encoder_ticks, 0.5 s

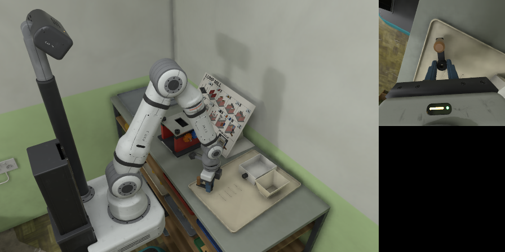R joints 9 22 138 0 20 -132, 404 -55 43, 0 0 -100, 84 55 0, 24. Torso joints 493. Base. Camera -123 -750 1018, 42 68 -60, 85 -52 0
2152,2297,3617,2048,2275,541,24,493,0,0,2048

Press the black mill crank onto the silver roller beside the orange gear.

2152,2237,3609,2049,2344,541,0,493,0,0,2048
